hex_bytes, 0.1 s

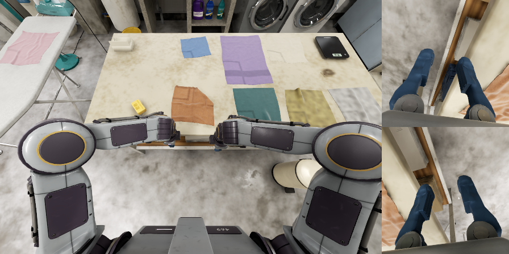R 123 585 139, 0 100 -1, 0 -1 -100, 30. L -91 593 160, -1 100 -1, 0 1 100, 28. Base. Head 0 69. Camera 1480, 0 93 36, 100 0 0

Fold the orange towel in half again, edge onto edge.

7DE6E4812800800800C557F49267F97F1815801C59800800800800800
